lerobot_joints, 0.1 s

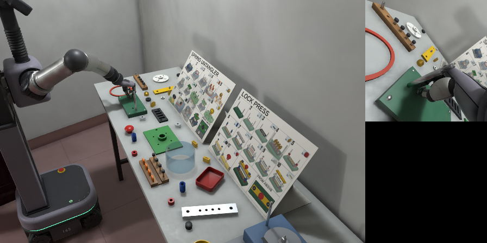R joints 137 38 32 121 61 46 -85, 509 -129 41, 5 -1 -100, 100 -7 5, 0, tips 13 30 105, 14 48 106, 5 37 57, -8 35 51. Torso joints 630. Base. Camera 81 -1583 887, 37 74 -57, 89 -46 -2
{"j1.pos": 137.0, "j2.pos": 38.1, "j3.pos": 32.1, "j4.pos": 120.6, "j5.pos": 61.2, "j6.pos": 45.5, "j7.pos": -84.9, "grip.pos": 0, "thumb_x.pos": 13.2, "thumb_y.pos": 30.0, "thumb_z.pos": 104.8, "index_x.pos": 13.8, "index_y.pos": 48.4, "index_z.pos": 105.7, "middle_x.pos": 5.4, "middle_y.pos": 36.7, "middle_z.pos": 57.4, "ring_x.pos": -8.4, "ring_y.pos": 34.8, "ring_z.pos": 50.8, "t1.pos": 629.7, "forward.pos": 0.0, "left.pos": 0.0, "turn_left.pos": 0.0}

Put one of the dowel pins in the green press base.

{"j1.pos": 137.0, "j2.pos": 38.1, "j3.pos": 32.1, "j4.pos": 120.6, "j5.pos": 61.2, "j6.pos": 45.5, "j7.pos": -84.9, "grip.pos": 8, "thumb_x.pos": 13.2, "thumb_y.pos": 24.9, "thumb_z.pos": 104.8, "index_x.pos": 12.8, "index_y.pos": 53.4, "index_z.pos": 105.7, "middle_x.pos": 5.4, "middle_y.pos": 36.7, "middle_z.pos": 57.3, "ring_x.pos": -8.4, "ring_y.pos": 34.3, "ring_z.pos": 51.5, "t1.pos": 629.6, "forward.pos": 0.1, "left.pos": 0.1, "turn_left.pos": 0.0}
